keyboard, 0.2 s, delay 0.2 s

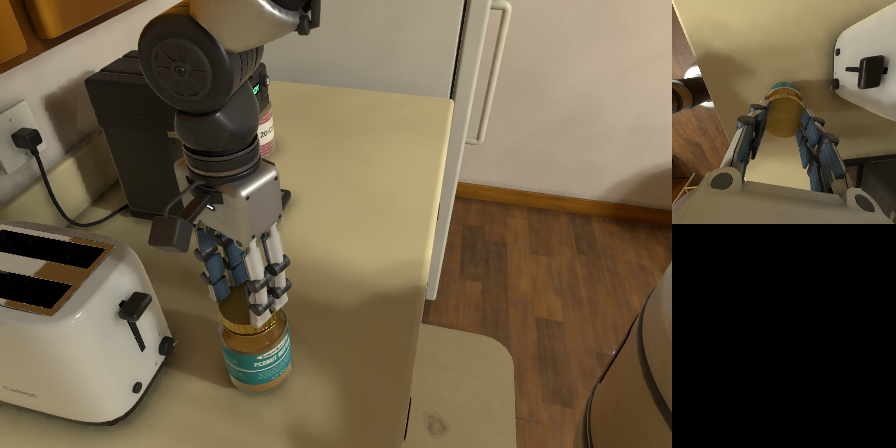R -98 386 360, 0 100 0, -81 0 59, 48. Camera 533, 0 64 77, 100 0 0

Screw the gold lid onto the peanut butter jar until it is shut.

> d1 f5 e10 x1
